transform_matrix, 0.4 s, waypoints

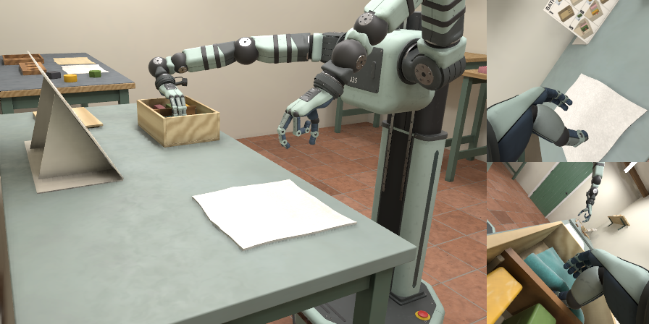R 588 -314 53, 0 29 -96, -2 96 29, 45, tips 13 10 104, 18 68 105, 3 68 105, -11 68 102. L 519 264 134, 0 0 -100, -100 9 0, 50, tips 12 -8 105, 20 -71 105, 5 -71 105, -8 -34 56. Base. Camera 1055 1049 423, -43 -84 -34, -89 45 2
right matrix: -1.000 -0.023 -0.004 0.588 -0.024 0.957 0.290 -0.314 -0.003 0.290 -0.957 0.053; gripper: 0.045; thumb: 0.013 0.010 0.104; index: 0.018 0.068 0.105; middle: 0.003 0.068 0.105; ring: -0.011 0.068 0.102
left matrix: -0.088 -0.996 0.002 0.519 -0.996 0.088 0.000 0.264 0.000 -0.002 -1.000 0.134; gripper: 0.050; thumb: 0.012 -0.008 0.105; index: 0.020 -0.071 0.105; middle: 0.005 -0.071 0.105; ring: -0.008 -0.034 0.056
base: 0.000 0.000 0.000

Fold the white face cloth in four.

right matrix: -0.970 0.242 0.019 0.595 0.243 0.966 0.084 -0.297 0.002 0.086 -0.996 0.147; thumb: 0.013 0.011 0.105; index: 0.018 0.069 0.105; middle: 0.003 0.068 0.106; ring: -0.010 0.069 0.102
left matrix: -0.088 -0.996 0.002 0.519 -0.996 0.088 -0.001 0.263 0.001 -0.002 -1.000 0.134; thumb: 0.013 -0.007 0.104; ring: -0.008 -0.034 0.055
